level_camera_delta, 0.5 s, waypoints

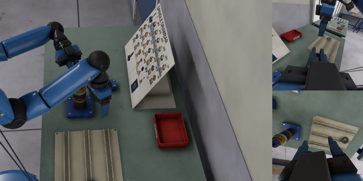R -65 1124 1006, 0 100 0, 54 0 -84, 71. L -152 1114 1159, 51 35 -79, -84 0 -55, 14. Base. Camera 2175, 5 71 70, 100 -6 0

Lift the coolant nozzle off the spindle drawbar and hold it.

R500500500 L500490499500500500486 B500500500
